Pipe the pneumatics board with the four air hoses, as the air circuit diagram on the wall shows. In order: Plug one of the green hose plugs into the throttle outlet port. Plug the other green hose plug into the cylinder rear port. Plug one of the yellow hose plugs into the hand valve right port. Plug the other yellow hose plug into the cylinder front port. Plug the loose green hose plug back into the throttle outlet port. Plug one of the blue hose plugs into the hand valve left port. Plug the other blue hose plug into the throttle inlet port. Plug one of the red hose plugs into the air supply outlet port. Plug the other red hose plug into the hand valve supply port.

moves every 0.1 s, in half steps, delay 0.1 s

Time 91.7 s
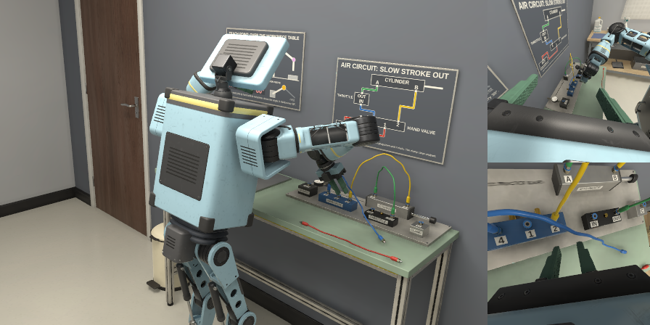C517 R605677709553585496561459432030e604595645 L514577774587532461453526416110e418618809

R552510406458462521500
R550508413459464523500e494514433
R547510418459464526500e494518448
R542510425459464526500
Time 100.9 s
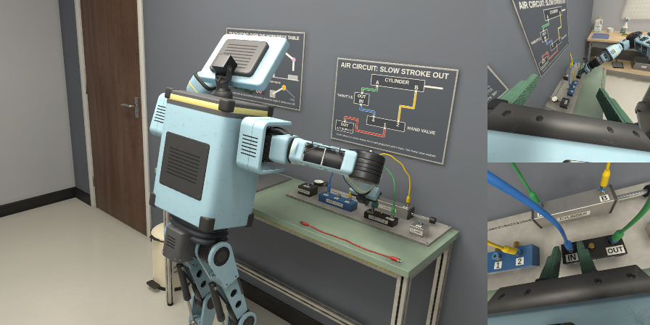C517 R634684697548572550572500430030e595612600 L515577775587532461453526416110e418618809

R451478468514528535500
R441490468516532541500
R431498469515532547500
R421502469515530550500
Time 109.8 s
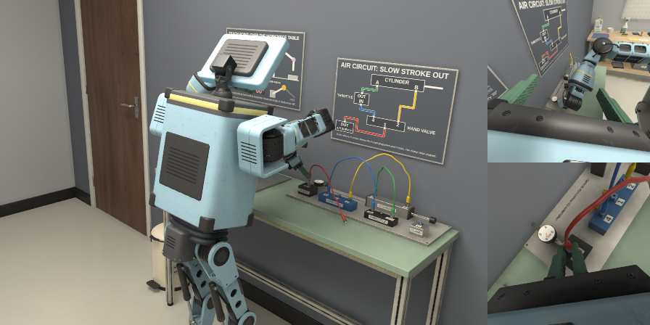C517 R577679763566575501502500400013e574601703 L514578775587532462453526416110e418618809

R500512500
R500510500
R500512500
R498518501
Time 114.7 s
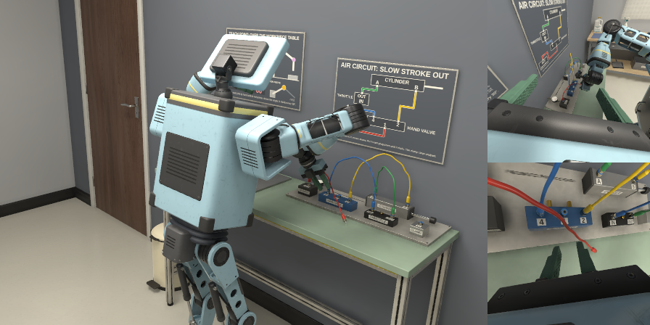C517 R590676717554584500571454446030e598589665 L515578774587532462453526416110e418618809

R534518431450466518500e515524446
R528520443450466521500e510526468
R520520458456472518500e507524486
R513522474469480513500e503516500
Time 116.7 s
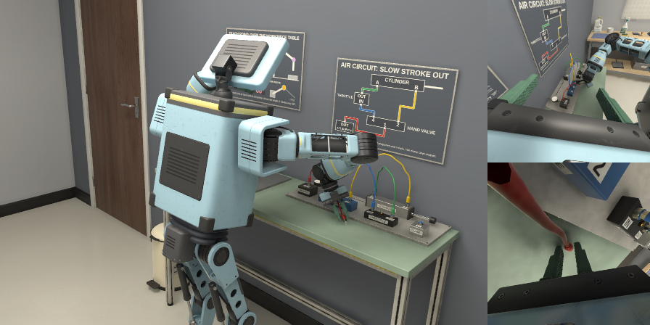C517 R605699692541586469591458502022e604610648 L514578775587532462453526416110e418618809

hold
hold
R500500500500502500479
hold
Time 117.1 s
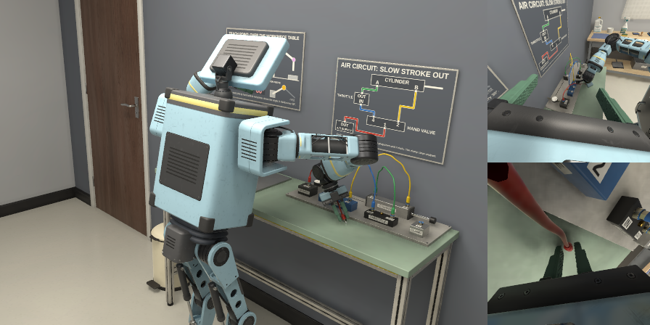C517 R605699692541586469591458502021e604611647 L514577774587532462453526416110e418618809

R500500500500500500500
hold
hold
hold
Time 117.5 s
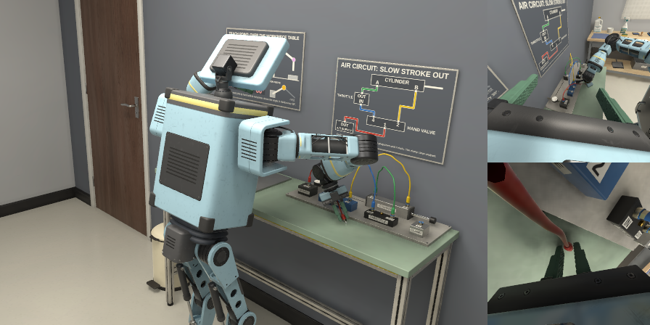C517 R605699692541586469591458501014e604611647 L514577774587532462453526416110e418618809

hold
hold
R500488503504502499500
R498464504507504496500
R495444509521508494500
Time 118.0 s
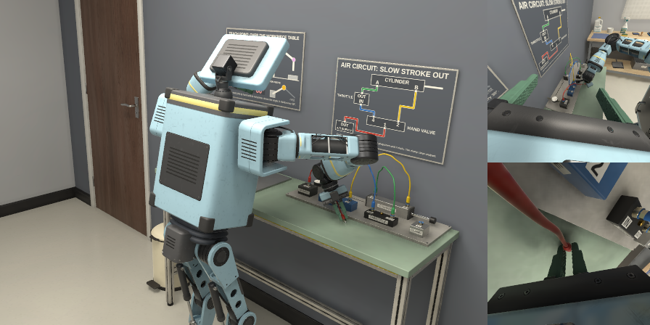C517 R605698692541586469590457500012e604610647 L514578775587532462453526416110e418618809

R490438516537514488500
R486442521548518486500
R486448530552520488500
R487456541552520491500e499492470
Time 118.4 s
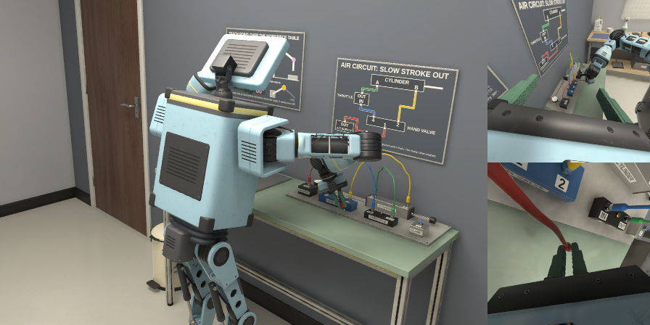C517 R603686695546588487586453480012e605606637 L514577774587532461453526416110e418618809

R489466556552520494500
R496474571553522498500
R502482584552524504500
R510490595550524511500
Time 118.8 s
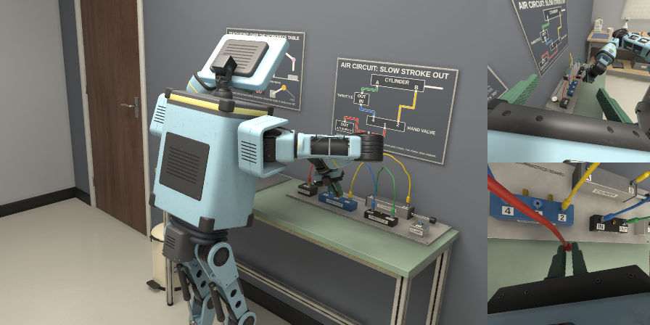C517 R601677707551585514577462449012e604606634 L514577774587532462453526416110e418618809

R519498599547526516500e500518531
R523506585539526520500e498516530
R520512556527522517500
R513514528514514511500
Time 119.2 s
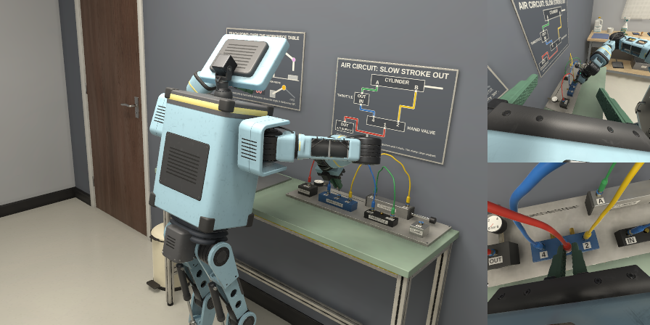C517 R605677727547582533567491426012e604610640 L514577774587532462453526416110e418618809

R505510509507504505500
hold
R500502500500500500500
hold
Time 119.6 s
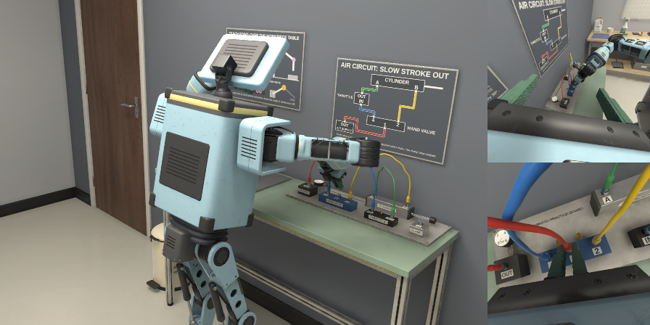C517 R607679731545581536562500422012e604612641 L514577774587532462453526416110e418618809

hold
hold
R499508498503500497500
R500514497505500493500
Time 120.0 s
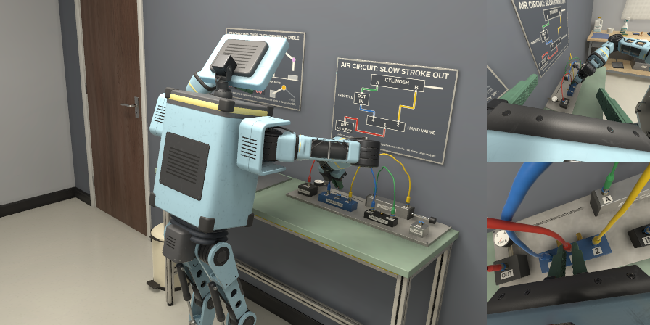C517 R607679731546581536562500422012e604612641 L514577774587532462453526416110e418618809

R500516497503500495500
R500514500
R501512502
R500512500
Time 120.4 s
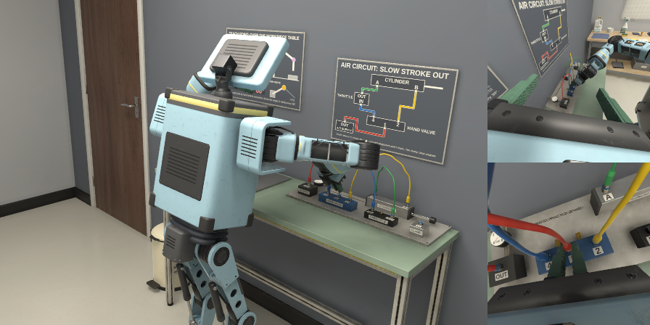C517 R607682731548579538562500422012e604615641 L514577774587532462453526416110e418618809

R500512500
R500512500
R499518498
R499526498
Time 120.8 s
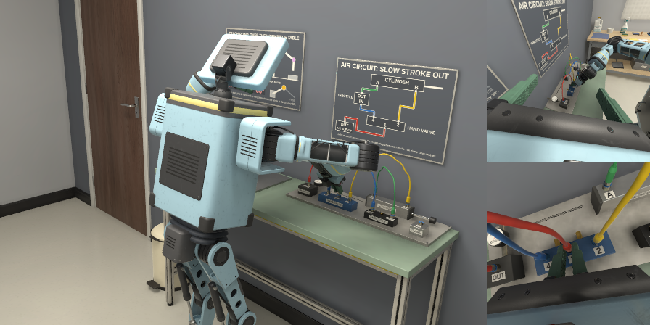C517 R607684731548579538562500422012e604616641 L514577774587532462453526416110e418618809

R497530497
R497532497
hold
hold
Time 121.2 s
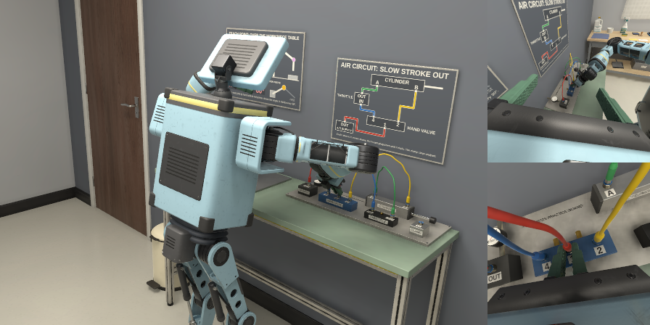C517 R607686731550577539562500422012e604618641 L514578774587532461453526416110e418618809

R499516498
R499508498
R499502498
R500498500e501490502
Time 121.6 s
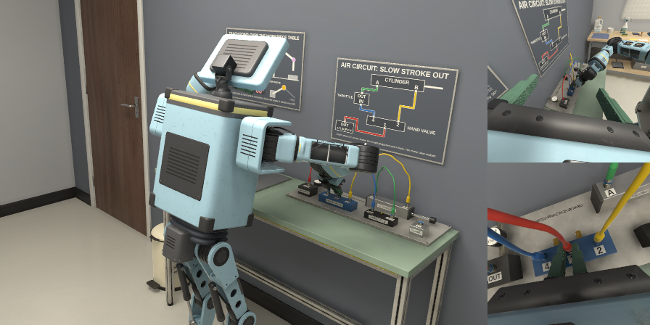C517 R607686731549578538562500422012e604617641 L515578775587532462453526416110e418619809

Re501490502
hold
hold
hold
R499498498500500500518
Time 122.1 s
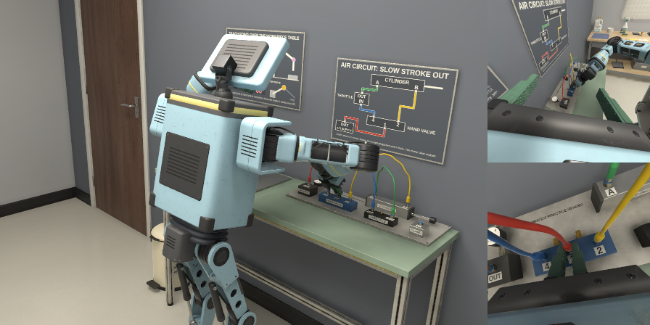C517 R607686731548579538562500422012e604616641 L514577774587532462453526416110e418618809

hold
hold
hold
R496494498
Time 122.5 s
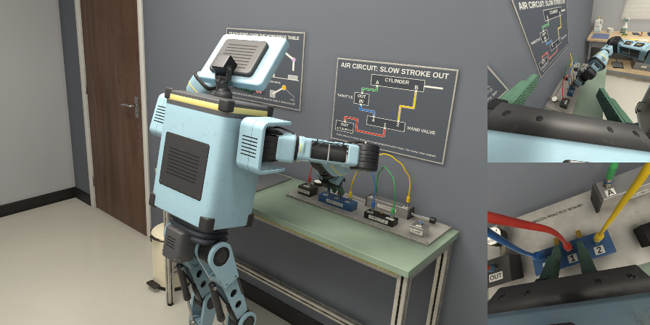C517 R607685731548579538562500422030e604616641 L514577774587532462453526416110e418618809

R488482492
R479466481
R470452473
R463440468
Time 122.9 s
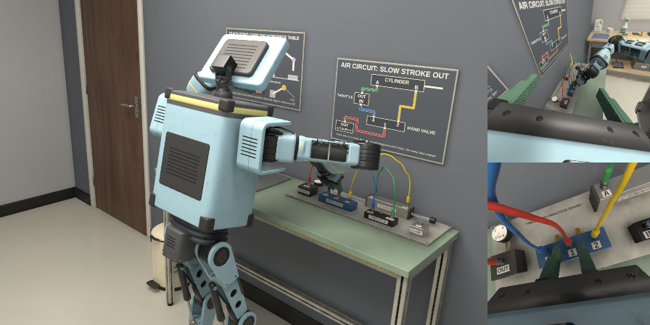C517 R603680728548579538562500422030e604614639 L514577775587532461453526416110e418618809

R457430466e502464477
R454426463e501460479
R453424461e499464480
R459434466e499470486
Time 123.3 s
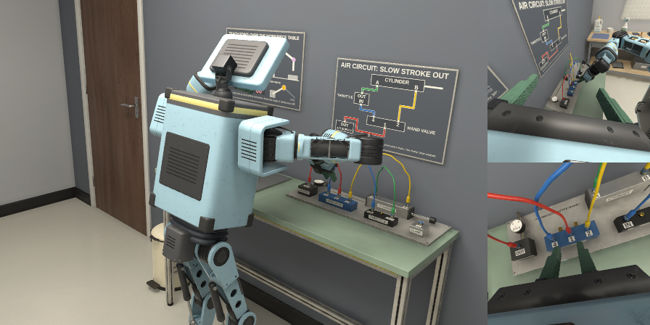C517 R594664720548579538562500422030e604608634 L514577774587532461453526416110e418618809

R471452474
R482468484
R492486494
hold
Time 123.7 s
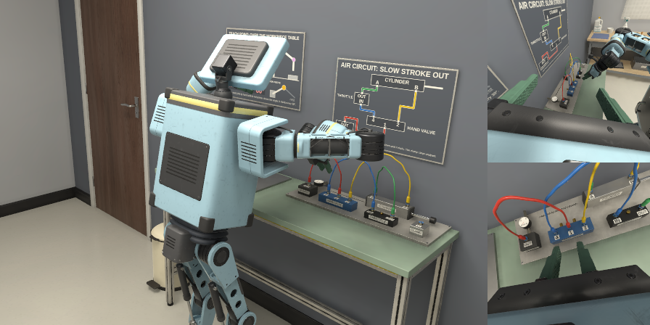C517 R588654715548579538562500422030e604603631 L514577774587532461453526416110e418618809

R500500500
hold
hold
hold
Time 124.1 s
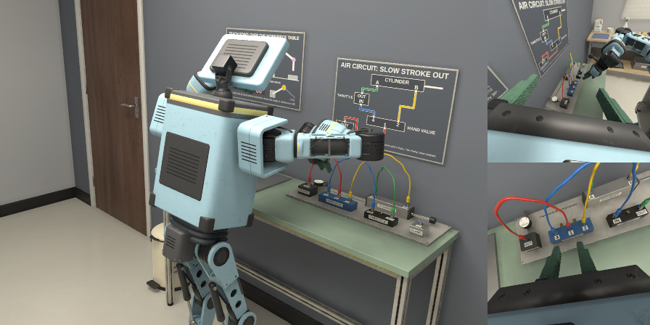C517 R588654715548579538562500422030e604602631 L514577774587532462453526416110e418618809

hold
hold
hold
hold
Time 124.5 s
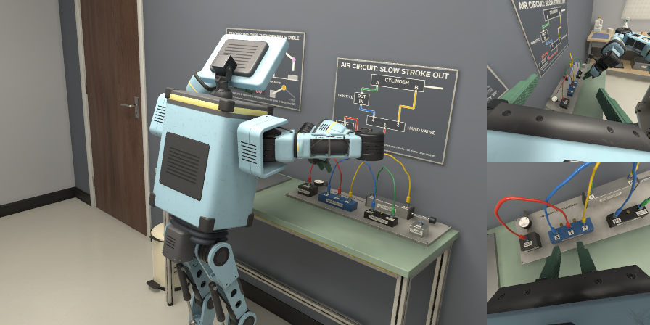C517 R588654715548579538562500422030e604602631 L514577774587532462453526416110e418618809

done
